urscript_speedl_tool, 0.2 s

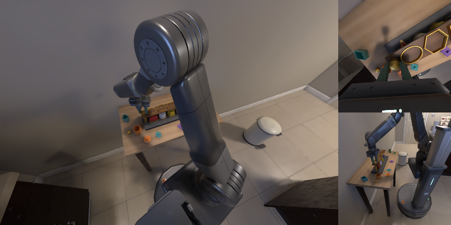R -162 558 437, 0 100 0, 100 0 -8, 30. Base. Head 54 52. Camera 1519, 0 79 61, 100 0 0

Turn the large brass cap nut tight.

speedl(in_tool([0.000, 0.000, 0.000, 0.00, 0.01, 1.83]), a=5)
rq_move(255)
set_base([0.000, 0.000, 0.00])
set_head([0.00, 0.00])
